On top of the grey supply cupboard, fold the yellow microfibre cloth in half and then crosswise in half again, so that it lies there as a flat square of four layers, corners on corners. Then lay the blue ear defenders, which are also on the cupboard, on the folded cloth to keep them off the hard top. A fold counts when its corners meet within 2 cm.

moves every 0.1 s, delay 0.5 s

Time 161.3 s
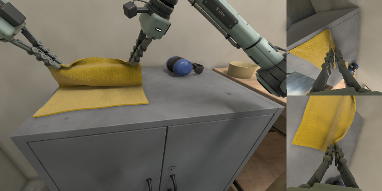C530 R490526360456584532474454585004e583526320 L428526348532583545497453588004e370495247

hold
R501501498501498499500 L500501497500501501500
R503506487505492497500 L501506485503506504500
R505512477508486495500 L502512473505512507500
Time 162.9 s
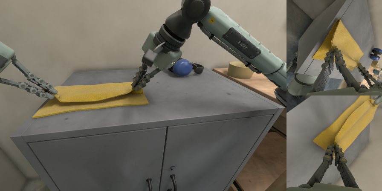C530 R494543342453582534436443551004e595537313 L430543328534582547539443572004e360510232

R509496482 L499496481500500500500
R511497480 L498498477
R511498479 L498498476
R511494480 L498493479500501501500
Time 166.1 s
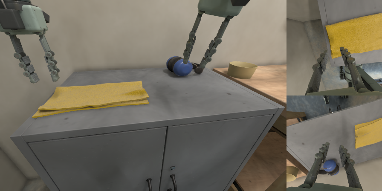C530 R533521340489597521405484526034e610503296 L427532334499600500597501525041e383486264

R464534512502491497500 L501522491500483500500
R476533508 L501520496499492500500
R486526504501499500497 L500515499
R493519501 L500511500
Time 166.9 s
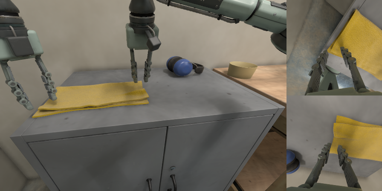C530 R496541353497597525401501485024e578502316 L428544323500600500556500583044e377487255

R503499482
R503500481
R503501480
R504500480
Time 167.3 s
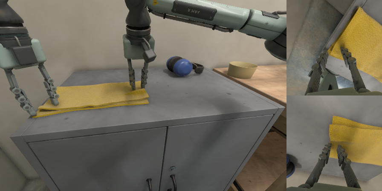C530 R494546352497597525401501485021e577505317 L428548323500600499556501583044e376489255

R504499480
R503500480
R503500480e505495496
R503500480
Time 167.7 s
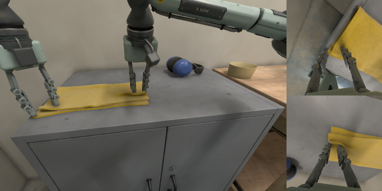C530 R495546344496597526401500485021e580505316 L428549323500600500556500583044e376488255

R504497481499499500526
R512482485
R520465492498500500540
R522457506497500499540e513480485
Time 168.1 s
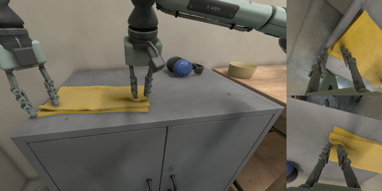C530 R497546335496597526401500485021e582504315 L428549323500600500556500583044e376488255

R521458519496500499540e509477484
R515468520497500499540e505480486
R510480513498500499533e502484489
R504490506e501490494
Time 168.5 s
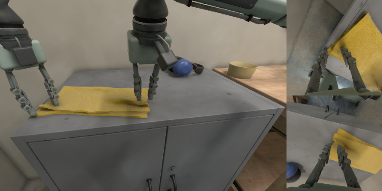C530 R501540328496597525401500484021e585501313 L428548323500600499556500583044e376488255

R501497502
L500501500
hold
R500500500
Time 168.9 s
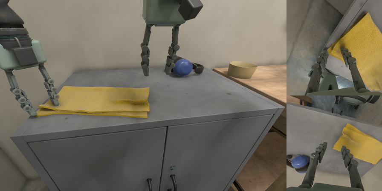C530 R509525334497598520401500484057e589493306 L428548323500600500556500583044e376488255

hold
hold
R498501499499507502497
R497503498498514503493
R495505497496523504500
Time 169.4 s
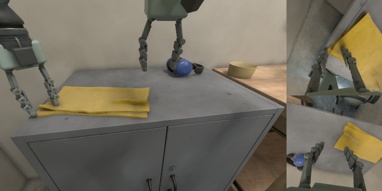C530 R509523335497598520401500484070e590491305 L428548323500600500556500583044e376488255

R493506497495531505487
R491507496494535504500e492492499
R491507495494536504487
R491506495495536504500
R492507496495536503495
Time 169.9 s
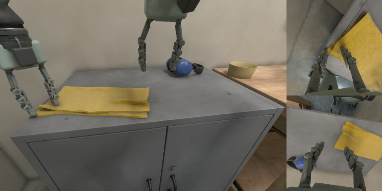C530 R509524334497598519400498495070e589490305 L428548323500600500556500583044e376488255

R492507496495536502500e492493499
R492508495495536502494e492492499
R491509495495536501500e492493499
R492511496495536501495e492495500
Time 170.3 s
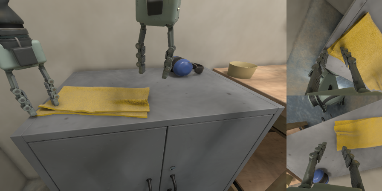C530 R505526333498599512411493544052e586488305 L428548323500600500556500583044e377488255

R492517496495535500500e493497501
R493522496495532499500
R495524497497520499500
R498523499
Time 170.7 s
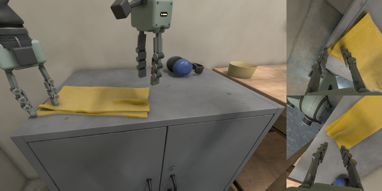C530 R501530331499600505448496585041e582485305 L428548323500600500556500583044e377488255

R500519500
R501515500
R500512500
R500510500
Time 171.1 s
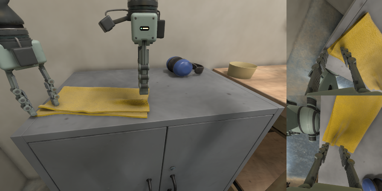C530 R498537329500600497498503600036e579484306 L428548323500600500556500583044e376488255

R500507500
R500505500500500501506
R500504499
R500503497500500500513
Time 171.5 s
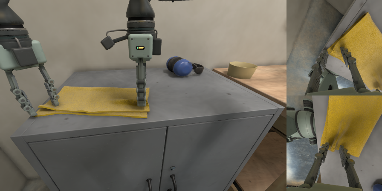C530 R497546328501600496504504600036e579486308 L428548323500600500556500583044e376488255

R500503496
R500503495499500500514
R500503496
R500503496500500500506
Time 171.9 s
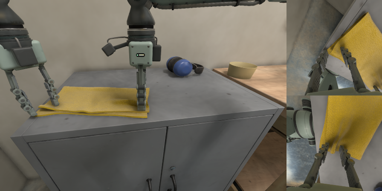C530 R497549329500600497504503600036e580488308 L428548323500600500556500583044e376488255

R500503496
R500503496
hold
R500502499
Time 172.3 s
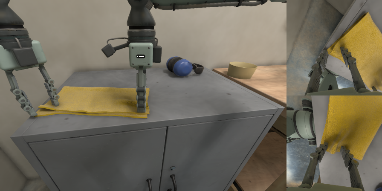C530 R497549327500600497504503600054e580488308 L428548323500600500556500583044e376488255

R500503502498498499500e498499500
R500503506498497499500
R500502511499495500500
R500502515500493500500
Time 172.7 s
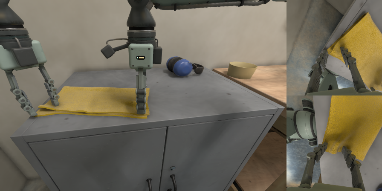C530 R497549326500600498504502600060e580487308 L428548323500600500556500583044e376488255

R500502516500493500500
R499502516500493500500
R499502514500494500500
R499502512500495500500 L500500500500500500490
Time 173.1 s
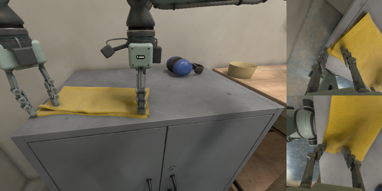C530 R497549327500600497502503600060e579487308 L428548323500600500556500583044e376488255

R499502508 L500500501
R500502504501498500500 L501500502500500500480
L502500503
R500502502 L503500504500500500470
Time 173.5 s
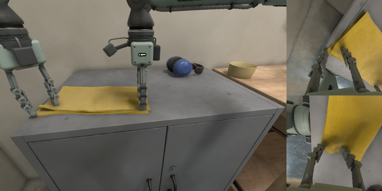C530 R497549333500600496492504600060e578489310 L428548323500600500556500583044e376488255

R500502501500500500500 L503500505
R500502501 L503501505500500500490
L503501505500500500494
L503501505500500500494
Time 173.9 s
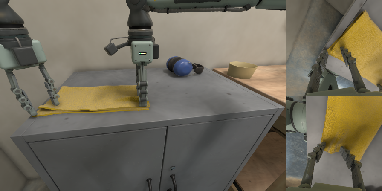C530 R497549336501600496487504599060e577490311 L428548323500600500556500583043e377488255

L503501505
L503500504
L502500503
hold
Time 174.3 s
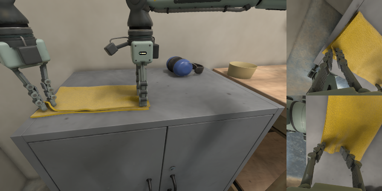C530 R497549337500600496486504599060e577490311 L429548325500600500556500583011e378487257

hold
hold
R500502499500500500503 L500497500
R500503498500500500508 L500492500
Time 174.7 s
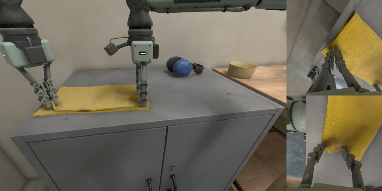C530 R497549337501600496486504599060e577490311 L430548327500600500556500583003e379487259

R501503498 L500487499
R501503498 L500484498
L500485496
R500502499 L500490494
L500499493
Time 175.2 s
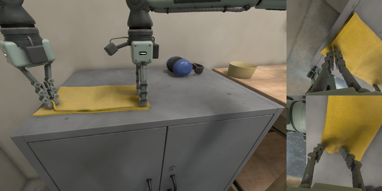C530 R497549337501600496486504599060e577490311 L431548327500600500556500583003e379487259

L500506493e497499494
L500512494
L501514496
L500513499
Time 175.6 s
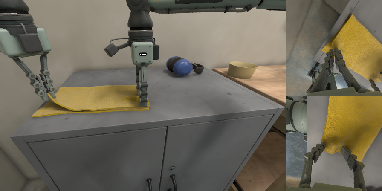C530 R497550336500600497487503599068e577490311 L431541326500600500556500583003e380485258

L500510500
hold
L500502500
hold
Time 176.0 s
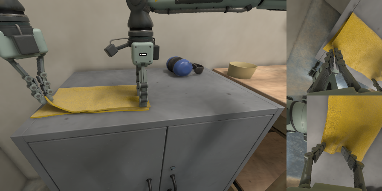C530 R497550336500600497487503599068e577490311 L431543323500600500556500583003e379486256

hold
R500503498500500500506 L499500499500500500516
R500503497500500500511 L499499498500500500520
R501503496 L497498497
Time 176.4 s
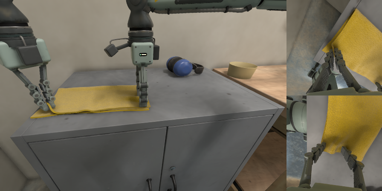C530 R497550336500600497487503599068e577490311 L431548323500600500556500583003e378487256

R501504497 L496498494
R500503498 L494498491
R500500499 L492498489
R500493499 L491498488
R501483500500500500497 L491496487
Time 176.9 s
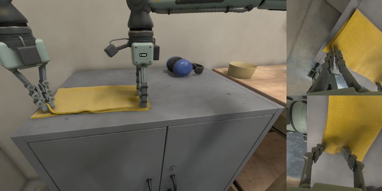C530 R497550335500600497487503599068e578490310 L431548322500600500556500583006e377487256

R505468502500501500500e501487491 L493480491500502500500e499496489
R513457504501502500491e505483487 L497465498500506500506e505489495
R528460507504505500500 L500468511500516501500e510489508
R543470512506508501487 L502480523499527501512e512493519
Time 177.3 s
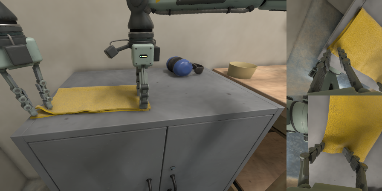C530 R497550334500600497487503599079e578490310 L428547319500600500556500583024e375489252

R550476515507509501500 L503490529499532500500e513497524
R551477515507510501492 L504495530500533500508e512499524
R550477514507510501500 L504497528501532500500e512501524
R551477514506510501492 L504498527501529500500e511502522
